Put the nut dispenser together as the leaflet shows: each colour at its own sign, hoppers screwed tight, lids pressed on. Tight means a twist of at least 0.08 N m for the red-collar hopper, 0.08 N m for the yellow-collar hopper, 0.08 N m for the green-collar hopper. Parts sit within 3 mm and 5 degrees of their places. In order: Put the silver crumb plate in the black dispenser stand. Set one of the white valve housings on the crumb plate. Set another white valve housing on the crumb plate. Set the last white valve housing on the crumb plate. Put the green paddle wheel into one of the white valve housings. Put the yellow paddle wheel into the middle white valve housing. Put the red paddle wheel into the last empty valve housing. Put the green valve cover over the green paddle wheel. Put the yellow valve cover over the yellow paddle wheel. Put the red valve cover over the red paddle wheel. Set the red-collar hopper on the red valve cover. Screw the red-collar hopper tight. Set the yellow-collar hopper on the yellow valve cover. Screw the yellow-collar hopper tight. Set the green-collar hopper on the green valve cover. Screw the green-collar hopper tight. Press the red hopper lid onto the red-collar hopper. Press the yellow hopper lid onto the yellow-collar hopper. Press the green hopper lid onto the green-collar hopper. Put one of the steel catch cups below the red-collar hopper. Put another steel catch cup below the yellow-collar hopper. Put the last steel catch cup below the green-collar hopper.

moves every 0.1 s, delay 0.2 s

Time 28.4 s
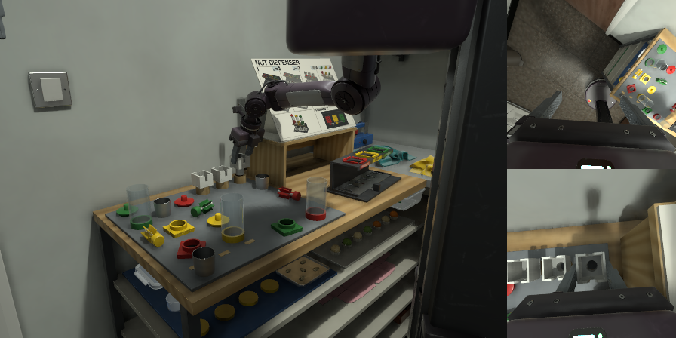C517 R484580538473592529574500568049e560517462 L408492361500600500532500595110e450416299

R539487456500498500500
R542488457499498500500
R546488460499498500500
R549487464
R553487470500498500500e543483474
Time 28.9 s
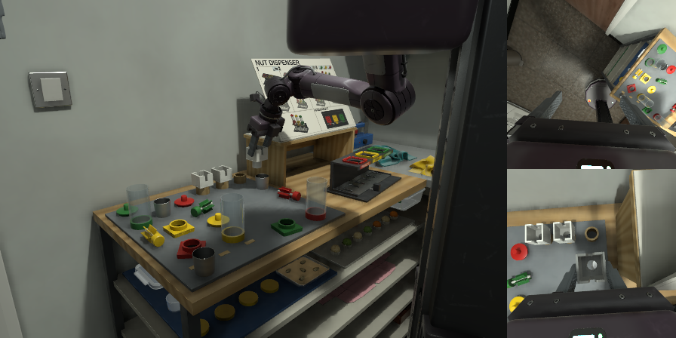C517 R501570519472592528572500570049e574521445 L408492360500600500532500595110e450416299

R556487477e556467484
R558487484499498500500e557457488
R559486491499497500500e543461485
R559487499e528472482
R559489505500498500500
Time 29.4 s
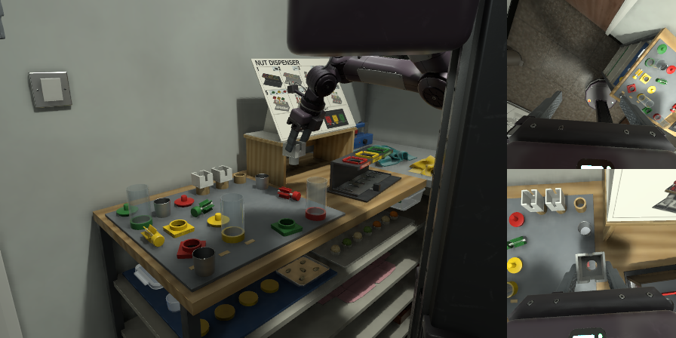C517 R530562505472592527570500572049e600508431 L408492360500600500533500595110e450416299

R558490511
R555490515500498500500
R549495517
R541501516
R529506512
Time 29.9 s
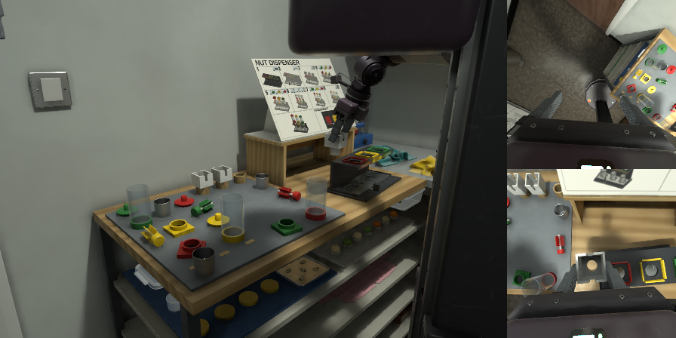C517 R562556510470592526566501575049e611495424 L408492360500600500532500595110e450416300

R519508508501499499500
R511507505e497504503
R506504501500500500500e495507502
R503502499e497505501
R502500499
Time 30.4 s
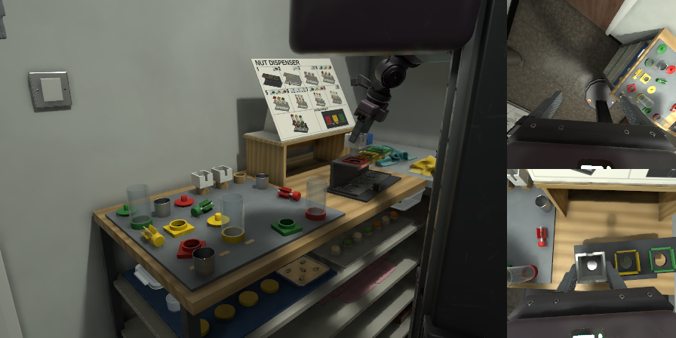C517 R576559517470592526565500576049e612493427 L408492360500600500533500595110e450416300

hold
hold
hold
R500501499
R500503499
R501504498
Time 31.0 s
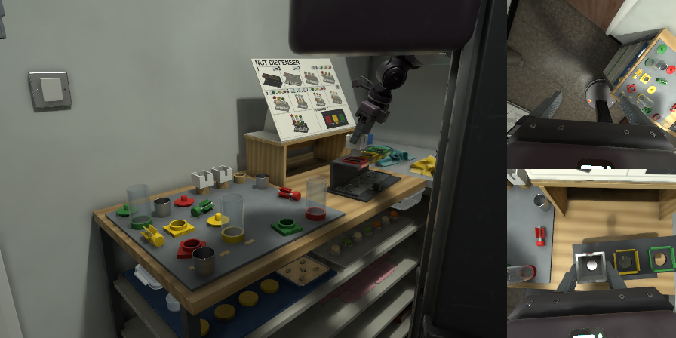C517 R577560517470592525566500576049e612494427 L408492360500600500532500595110e450416300

R501505498
R501505499
R500504499
R500504499
R500504498
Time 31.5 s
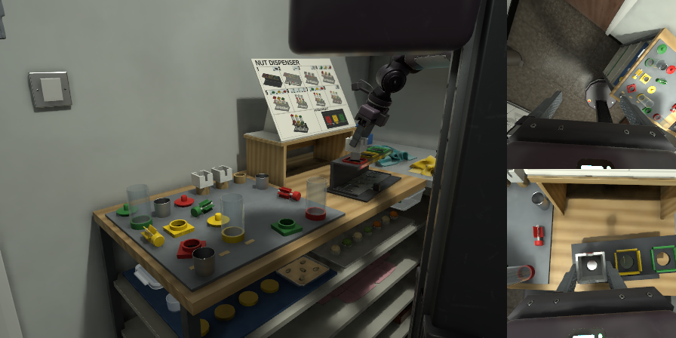C517 R577563517470592525566500575049e611495427 L408492360500600500532500595110e450416300

R500503498
R500504499
R500505499
R500504499
R501504499
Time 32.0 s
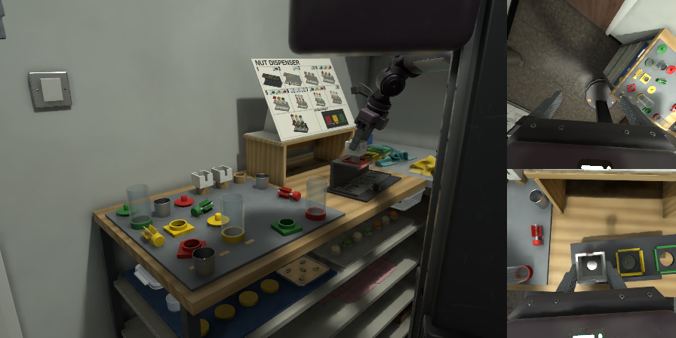C517 R577565517470592525566500576049e611496427 L408492360500600500532500595110e450416300

R501504499
R501504498
R501504498
R501505498
R501505499
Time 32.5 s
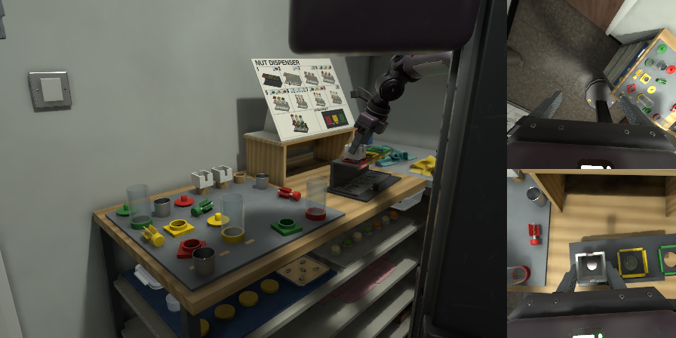C517 R576568517470592525565500576049e610497427 L408492360500600500532500595110e450416300

R501504499
R501502499
hold
hold
R500499499500500500516
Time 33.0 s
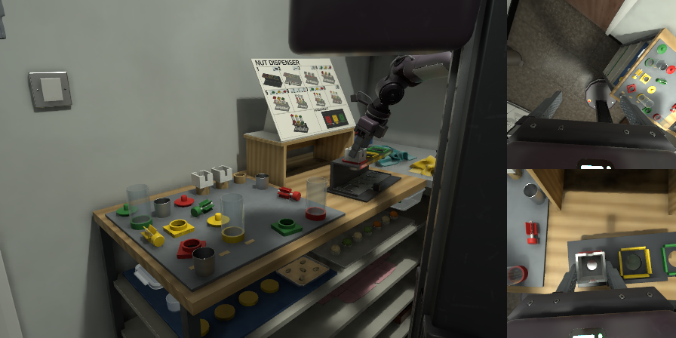C517 R577571517470592525565500576049e609498427 L408492360500600500532500595110e450416300

hold
hold
hold
hold
R500489498
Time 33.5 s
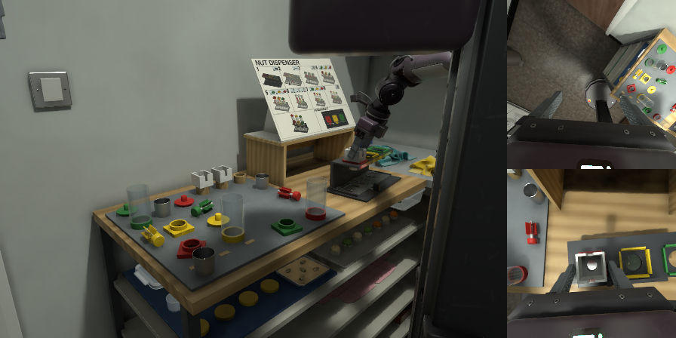C517 R577571517470592525566500576065e609498427 L408492360500600500532500595110e450416300

R499476497500501500500
R491472499500505500500
R480476501501510500500
R465487504500516500500
R452497505500522500503
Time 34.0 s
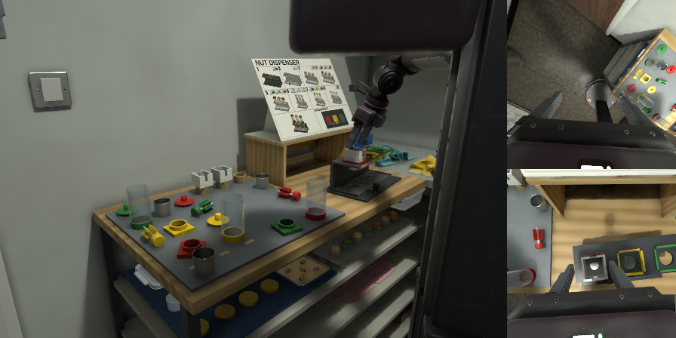C517 R574562517472592527570500572065e611496427 L408492360500600500533500595110e450416300

R444502506500525500500
R442504505500526500500e473526520
R442506505500526500500e467528525
R443508505500526501500
R443509505500527501500
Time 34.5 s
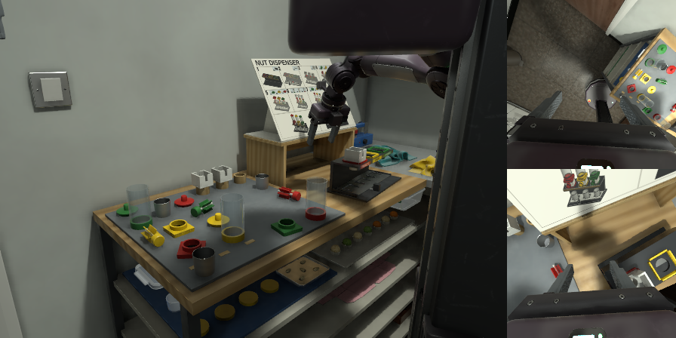C517 R545562520486592536593500536068e601506433 L408492360500600500532500595110e450416300

R442509505500527500500
R441509505500526500500
R441508505500526500500
R442508505501526500500
R443507505501526500500
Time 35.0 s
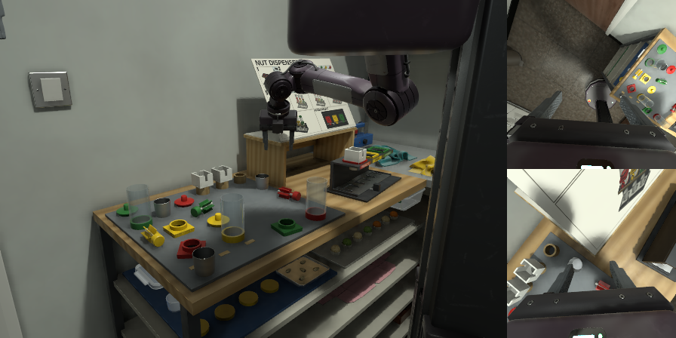C517 R513567523505592538599501485068e574521446 L408492360500600500533500595110e450416299

R444508504500526500500
R443509502500526500500
R450510502500523501500
R460511503501518501500
R474511502501512501500
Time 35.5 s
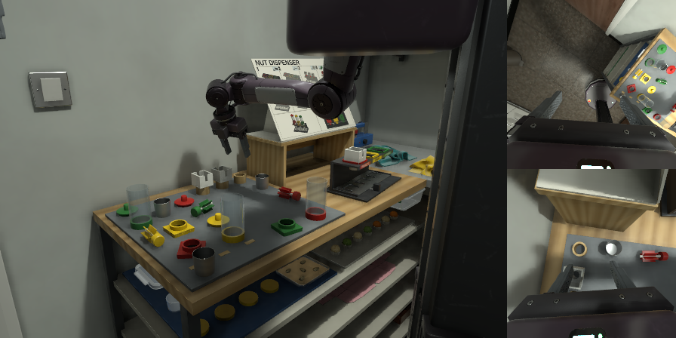C517 R480572525524592531580499440068e545519460 L408492360500600500532500595110e450416299

R485509501500508501500
R493506500500504501500
hold
hold
hold
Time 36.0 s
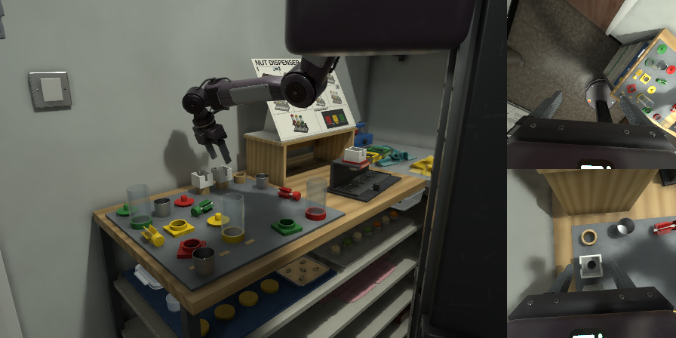C517 R469577526529592526567500426068e529513466 L408492360500600500533500595110e450416299

R500509499
R500519500
R500521500
R501519500
R501514499
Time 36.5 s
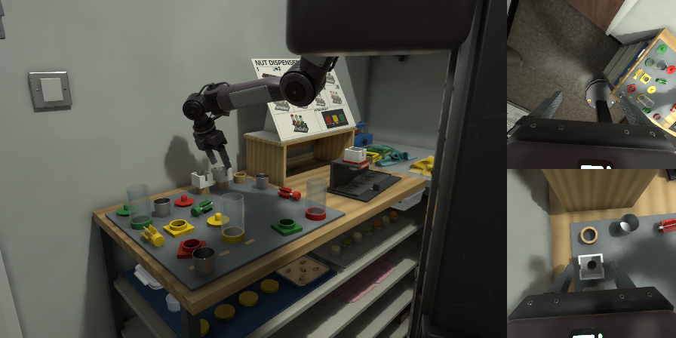C517 R469583526529592526568500426068e528512467 L408492360500600500532500595110e450416299

R501508499
R501503498
hold
hold
R501499499500500500472
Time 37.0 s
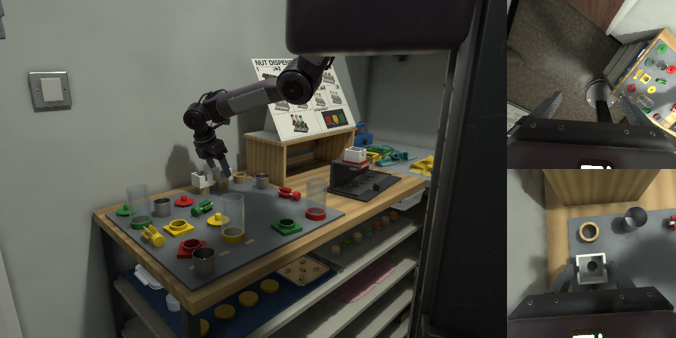C517 R469589526529592527568500426068e526511467 L408492360500600500533500595110e450416299

hold
hold
hold
hold
hold
hold
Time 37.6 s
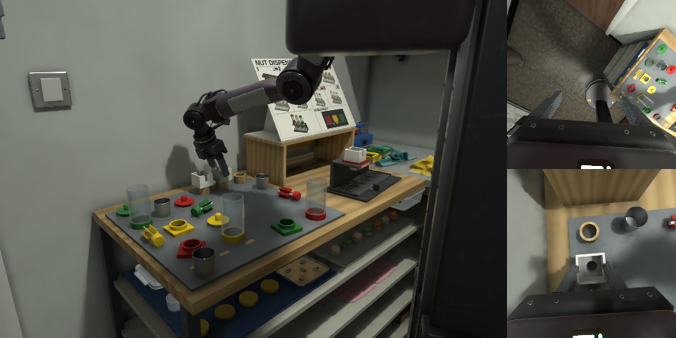C517 R469589527529592526568500426050e526511467 L408492360500600500532500595110e450416299

hold
R501486498e499498503
R502474498
R508467496
R518466491
R534471485500499500500
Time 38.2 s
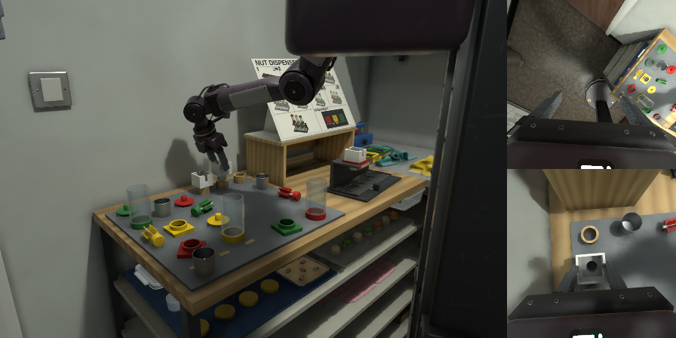C517 R469582526528592527568500427049e528511467 L408492360500600500532500595110e450416299

R549479480
R557483481500499499500
R558483484500499499500
R558483486
R558483488500499499500e523509465
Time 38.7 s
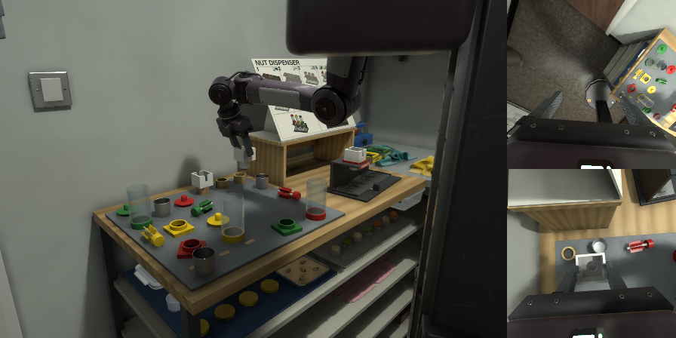C517 R492569519527592527569501428049e546522454 L408492360500600500532500595110e450416299

R558483492
R560483496499499499500
R560484499
R559485501500499500500
R559485504
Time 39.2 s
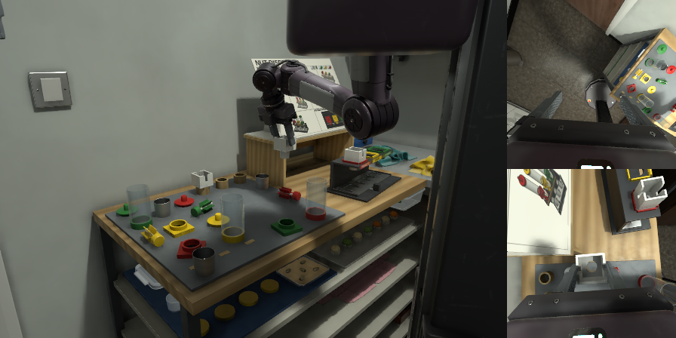C517 R524560516527592527571500429049e560527435 L408492360500600500532500595110e450416299

R559484507500498499500e493501488
R558484511e489501498
R557485515e489501507
R557487519501499500500e492501516
R557489522
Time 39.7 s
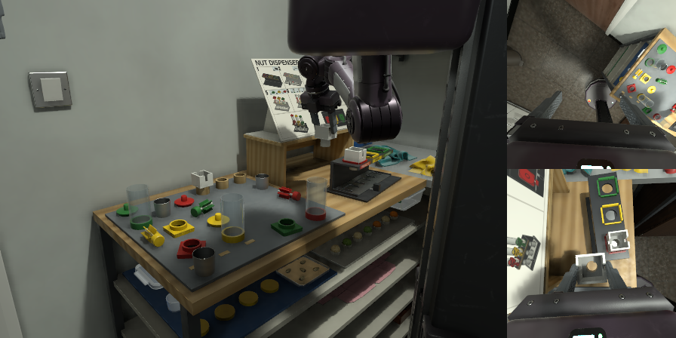C517 R556552520526592528573500431049e559528425 L408492360500600500532500595110e450416299

R555497526500499499500
R553506530500499499500
R553512534501498500500
R550514534
R542513531501499500500
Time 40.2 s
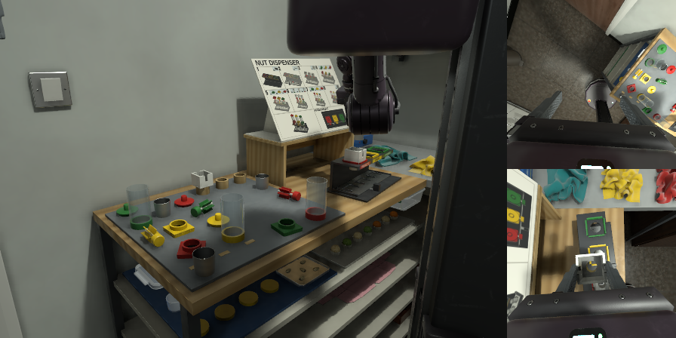C517 R586551535526592528574500433049e561526437 L408492360500600500532500595110e450416299

R532511527
R522509519
R514508511
R509506506e513492505
R506504503500499500500
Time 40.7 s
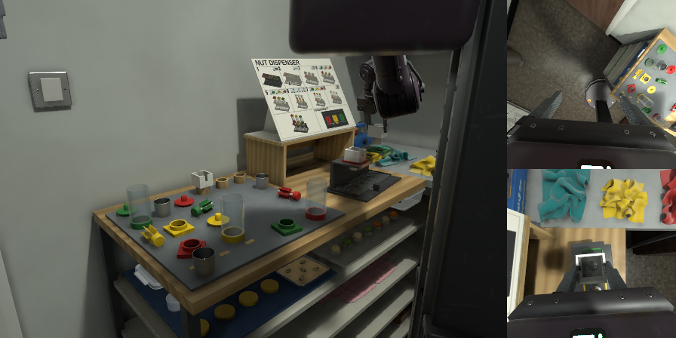C517 R604558550525592529575500434049e578518448 L408492361500600500533500595110e450416299

hold
R501500500
hold
hold
hold
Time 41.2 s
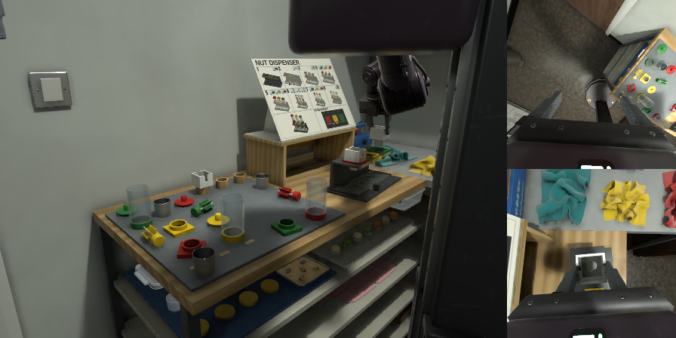C517 R606560551525592529576500435049e581516450 L408492360500600500532500595110e450416299

hold
R501500498
R501503498
R500504498
R500504498
R501504498
R501505498
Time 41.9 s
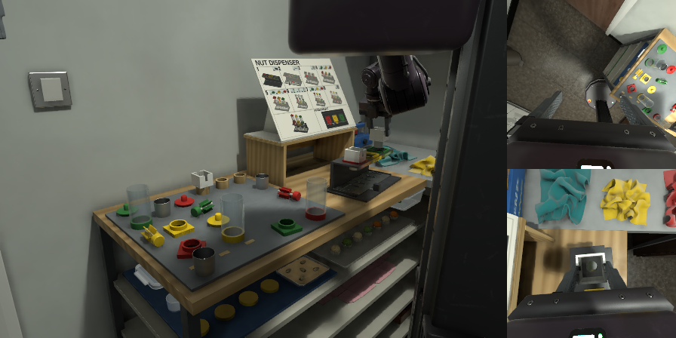C517 R606561551525592529576500435049e582516450 L408492360500600500532500595110e450416299

R500504499
R500504499
R501504499
R501504498
R501504498
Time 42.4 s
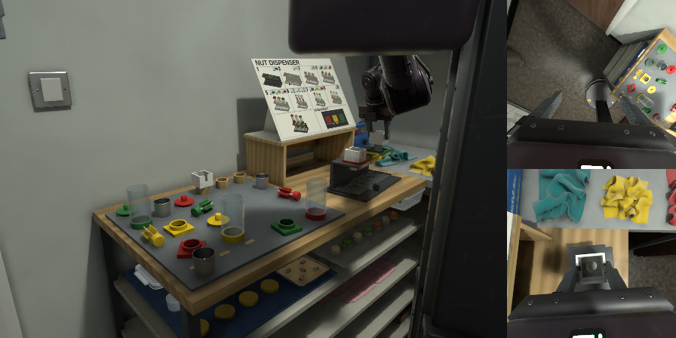C517 R606565551525592529576500435049e583516449 L408492360500600500532500595110e450416299

R501505499
R500504499
R500504499
R500504499
R501504499
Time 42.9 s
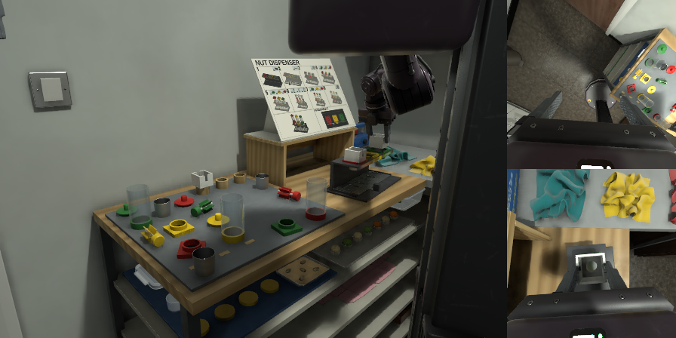C517 R606567551525592529576500435049e584515448 L408492360500600500532500595110e450416299

R501503499
R501504498
R500504498
R500503498
hold
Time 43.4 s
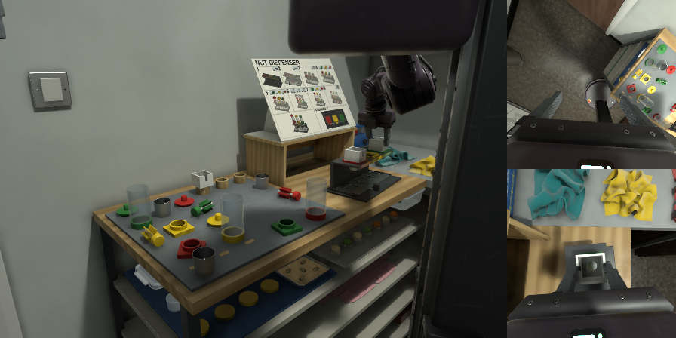C517 R606570551525592529576500435049e584515448 L408492360500600500532500595110e450416299

hold
hold
hold
R500500499500500500516
hold
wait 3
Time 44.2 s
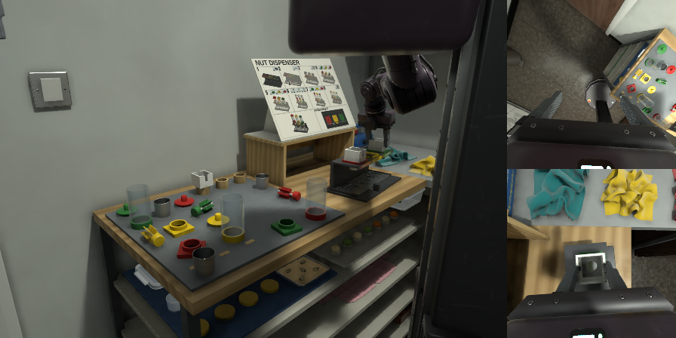C517 R606571551526592529576500435049e585515448 L408492360500600500533500595110e450416299

hold
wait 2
R501499499
hold
R501490498
R501476498
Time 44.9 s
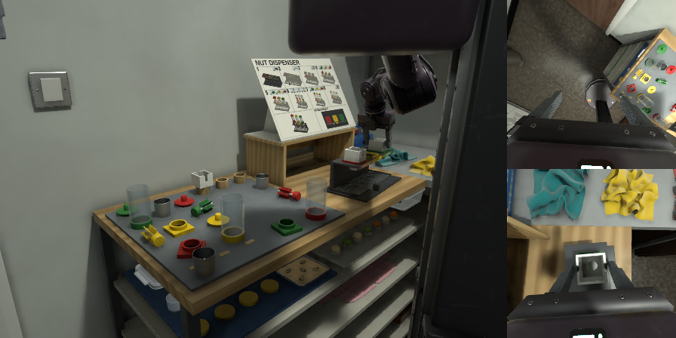C517 R606571551525592529576500435065e584515448 L408492360500600500532500595110e450416299

R493471495500498500500
R480476489500494500500
R467485481500490500506
R455493474500487500500
R447497472500485500500e476515476
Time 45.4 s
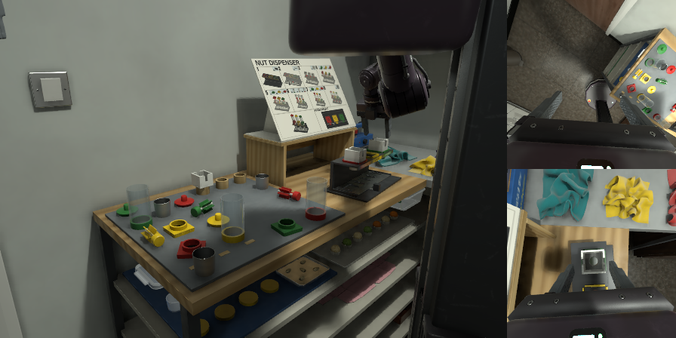C517 R602561549524592531579500438065e580518447 L408492360500600500532500595110e450416299

R443499473500483500500e476512477
R442501474500483501497e478509477
R442503476499483501500
R441506478499483500500
R440507479500483500500
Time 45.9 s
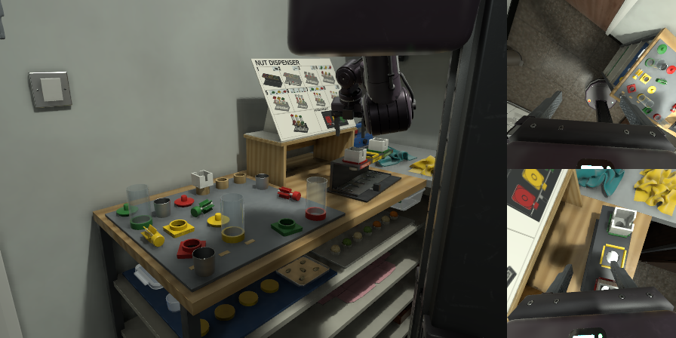C517 R573559534515592537593500463071e567526433 L408492360500600500532500595110e450416299

R440508479500483501500
R440508481500483501500
R440508483500483501500
R439508486500483501500
R438510488499483501500e510496523
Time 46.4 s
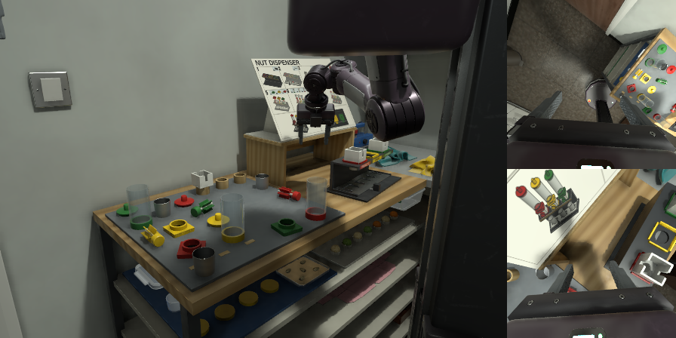C517 R541563523503592539600499494068e570525425 L408492360500600500533500595110e450416299

R439510489499483500500e504496528
R439509490500483500500e497498530
R438508490500483501500e491499531
R438508492500483501500
R438507495500483501500
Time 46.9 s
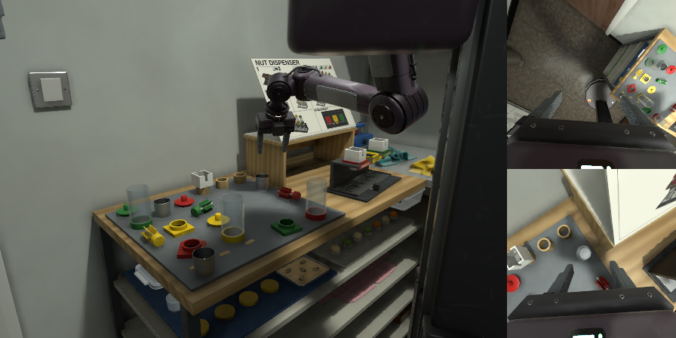C517 R507568516491592538597499526068e574523436 L408492360500600500532500595110e450416299

R439506497500483501500
R438506497500483501500
R442507498500484500500
R452508500500487500500
R465509500500491501500
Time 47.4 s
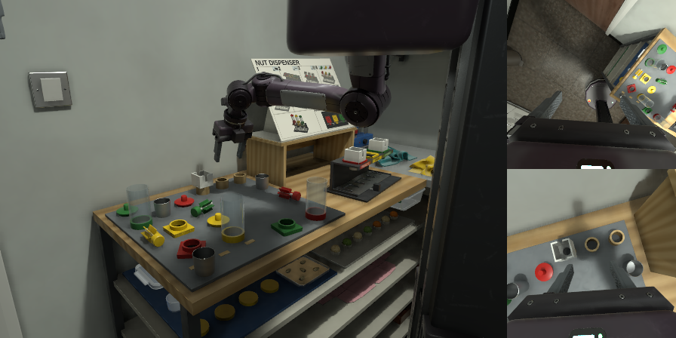C517 R472573513479592532583500555068e560522452 L408492360500600500533500595110e450416299

R478508500500494501500
R489505499
R496501499500499501500
hold
hold
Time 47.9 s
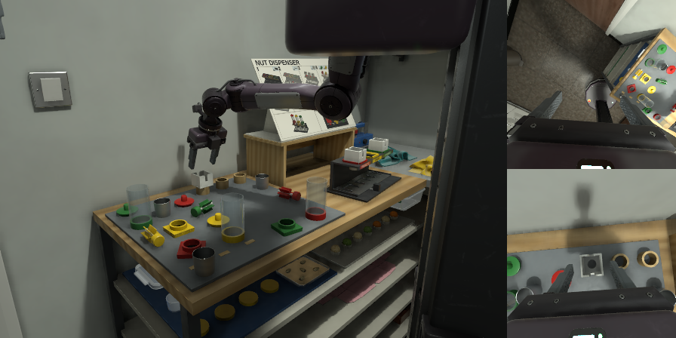C517 R454578513474592529574500567068e548519460 L408492360500600500533500595110e450416299

hold
R501509500
R501519500
R501521500
R500518500
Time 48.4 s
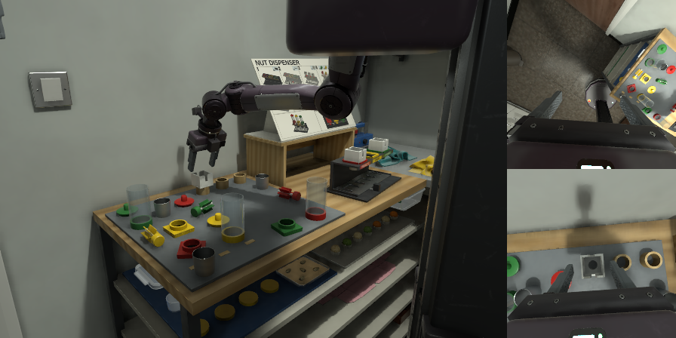C517 R454581513474592528573500568068e548519460 L408492360500600500532500595110e450416299

R500513499
R501508498
R501504498
hold
hold
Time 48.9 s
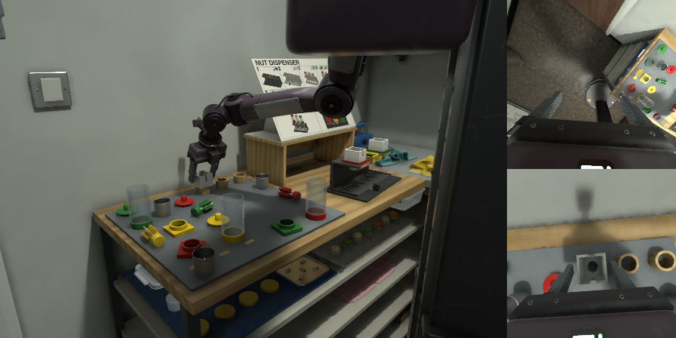C517 R454589513474592528573500568068e548519461 L408492360500600500532500595110e450416299

R501498499500500500472
hold
R501499499
hold
hold
hold
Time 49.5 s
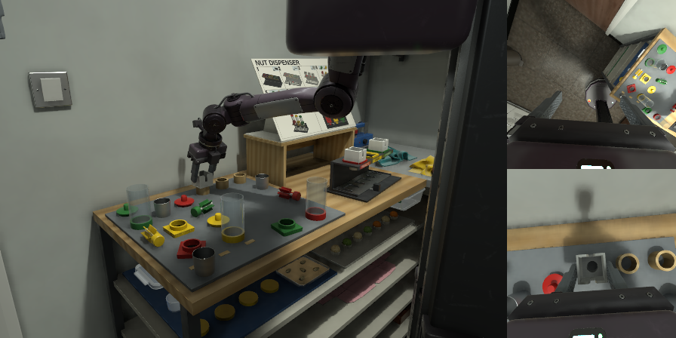C517 R454589513474592528574500568049e548519461 L408492360500600500532500595110e450416299

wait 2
R501486499
R502472498e501499501
R510466497
R523467496500499500500
R540474493
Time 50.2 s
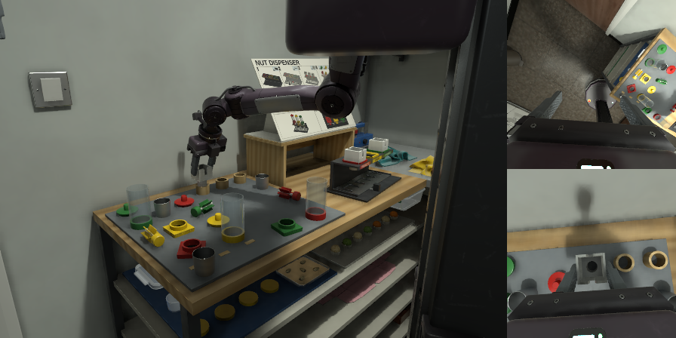C517 R454581513473592528574500568049e549519461 L408492360500600500533500595110e450416299

R554481492500499500500
R561485492500499499500
R563486494500499499500
R563485497500499500500e529500478
R562484499500498500500
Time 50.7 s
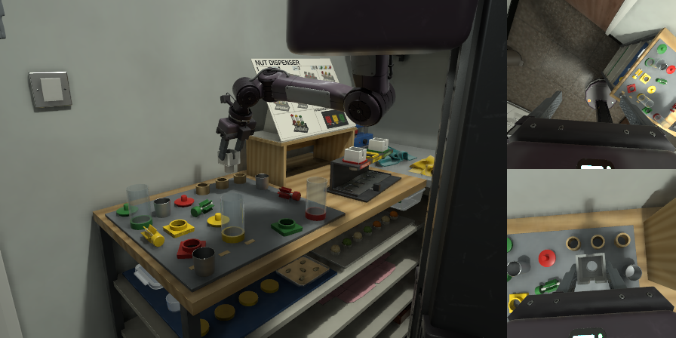C517 R480569510473592528572500569049e564522451 L408492360500600500532500595110e450416299

R564485500e536488492
R565486501499499499500e554472502
R565485503e563458507
R564485505500498500500e561449504
R562485507500498500500e547456495
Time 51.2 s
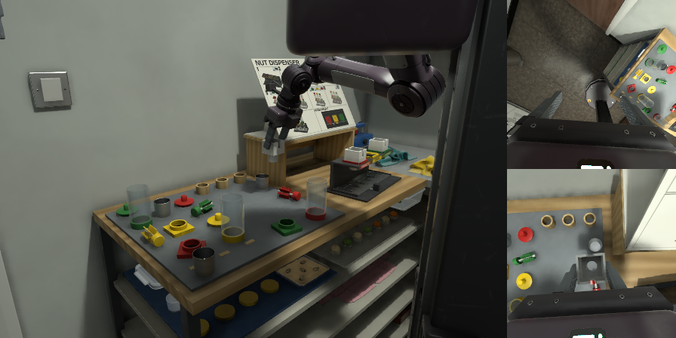C517 R514561511472592528570500571049e586516443 L408492360500600500533500595110e450416299

R560484510500498500500e529470487
R560484513
R560484516500499500500
R559485516
R559487516500499499500
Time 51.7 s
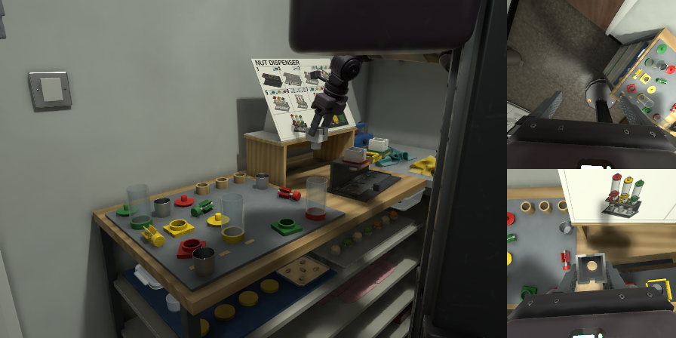C517 R548553517471592526568500573049e609496439 L408492360500600500532500595110e450416299

R560493518501498499500
R560501519
R551512518500499500500e500497509
R539521515e497502511
R526521511e497503509
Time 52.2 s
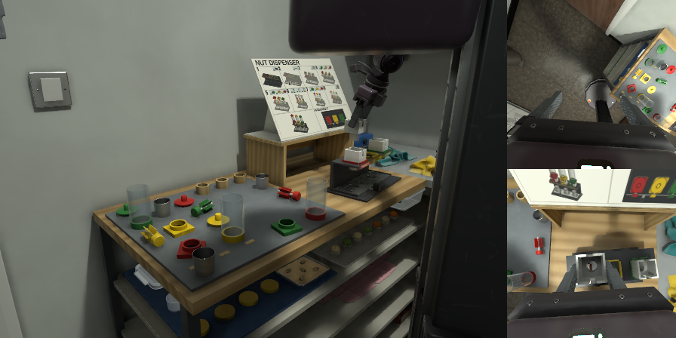C517 R580550528471592526566500575049e614487438 L408492360500600500533500595110e450416299

R517515507
R510510503
R506506500
R503502499
R501500499
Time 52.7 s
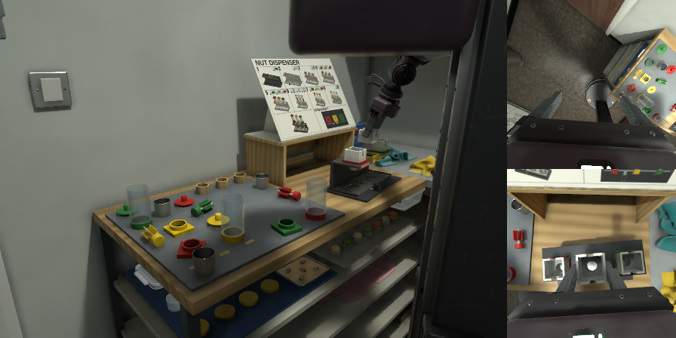C517 R591559534471592525566500575049e613488443 L408492360500600500533500595110e450416300

hold
hold
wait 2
R501500498
R500503498
R500505499
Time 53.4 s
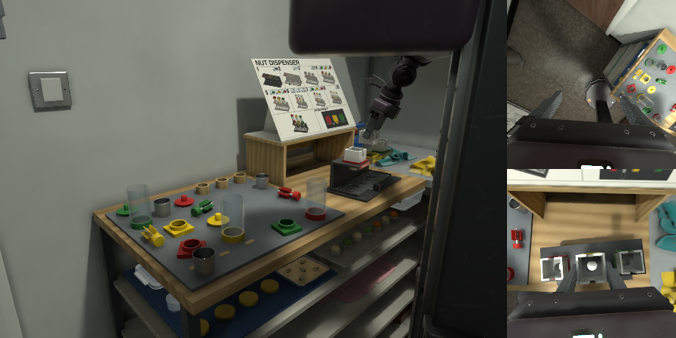C517 R591560534471592525566500575049e613488443 L408492360500600500532500595110e450416300

R500505500
R500505500
R500504499501499500500
R500504499
R500504498500500500500
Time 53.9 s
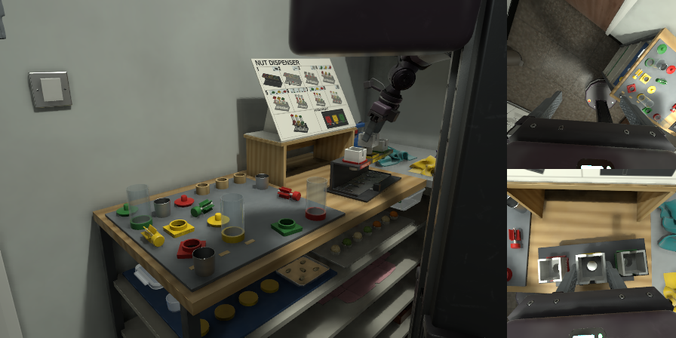C517 R591563534471592525566500575049e612489444 L408492360500600500532500595110e450416300

R501504498
R501505499
R500505499
R500504499
R501504498
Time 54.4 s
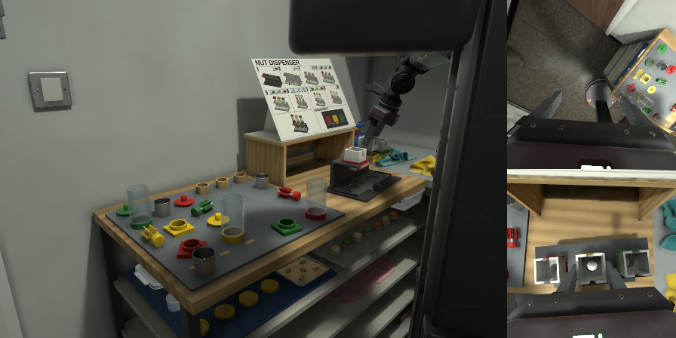C517 R591565534471592525565500576049e612490444 L408492360500600500532500595110e450416300

R501504498
R500504498
R500504498
R501504499
R501505499
